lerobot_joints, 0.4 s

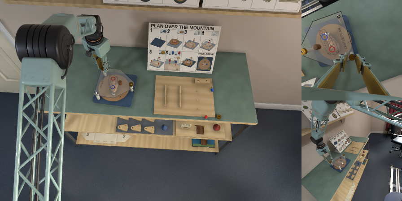R joints -2 60 72 0 48 -148, 995 31 917, 0 0 -100, 51 86 0, 34. Torso joints 224. Base. Camera 219 -289 2021, 46 2 -89, 6 -100 1
{"j1.pos": -1.8, "j2.pos": 60.3, "j3.pos": 71.6, "j4.pos": 0.2, "j5.pos": 48.4, "j6.pos": -148.0, "grip.pos": 19, "t1.pos": 224.2, "forward.pos": 0.0, "left.pos": 0.0, "turn_left.pos": 0.0}

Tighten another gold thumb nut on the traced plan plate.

{"j1.pos": -1.8, "j2.pos": 60.2, "j3.pos": 71.7, "j4.pos": 0.3, "j5.pos": 48.3, "j6.pos": -147.5, "grip.pos": 11, "t1.pos": 224.3, "forward.pos": 0.0, "left.pos": 0.2, "turn_left.pos": 0.0}
